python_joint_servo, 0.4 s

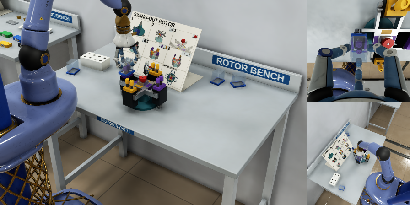R joints -7 18 -34 119 16 46 85, 419 -142 169, 3 2 -100, -53 -85 -3, 41, tips 0 -29 146, 25 16 146, -24 13 145. Torso joints 593. Base. Camera -783 -1144 943, 69 49 -53, 57 -82 -1
arm.servo_j([-0.129, 0.313, -0.600, 2.075, 0.280, 0.808, 1.488])
arm.gripper.move(0.041)
arm.move_thumb(0.000, -0.029, 0.146)
arm.move_index(0.025, 0.016, 0.146)
arm.move_middle(-0.024, 0.013, 0.145)
torso.move(0.593)
base.move(0.000, 0.000, 0.000)

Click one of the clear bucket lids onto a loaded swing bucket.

arm.servo_j([-0.123, 0.310, -0.603, 2.076, 0.279, 0.809, 1.480])
arm.gripper.move(0.027)
arm.move_thumb(0.001, -0.013, 0.140)
arm.move_index(0.006, 0.004, 0.137)
arm.move_middle(-0.006, 0.004, 0.138)
